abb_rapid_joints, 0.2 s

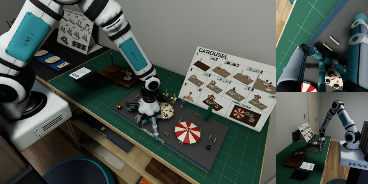R joints 40 35 116 0 29 -25, 419 -298 13, 0 0 -100, 97 -26 0, 10, tips 0 -13 132, 109 -35 133, 8 11 132, -8 10 132, -106 -35 135. Torso joints 684. Base. Camera -31 -570 644, 61 45 -65, 60 -80 1
MoveAbsJ [39.9,34.8,115.8,0.3,29.3,-25.3], vmax, fine, tool0;
g_MoveTo 10.2;
Set_thumb [0.0,-12.9,131.7];
Set_index [109.1,-35.4,132.6];
Set_middle [7.8,10.9,131.9];
Set_ring [-7.7,10.3,131.9];
Set_little [-106.5,-34.7,134.8];
Set_torso [683.7];
Set_base [0.0,0.0,0.0];

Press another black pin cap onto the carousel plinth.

MoveAbsJ [39.9,33.3,116.1,0.3,30.5,-25.2], vmax, fine, tool0;
g_MoveTo 0.0;
Set_thumb [0.0,4.3,116.7];
Set_index [103.4,-33.5,137.3];
Set_middle [-1.7,-2.2,119.2];
Set_ring [2.4,-2.7,118.6];
Set_little [-101.7,-33.2,138.6];
Set_base [0.0,-0.1,0.0];
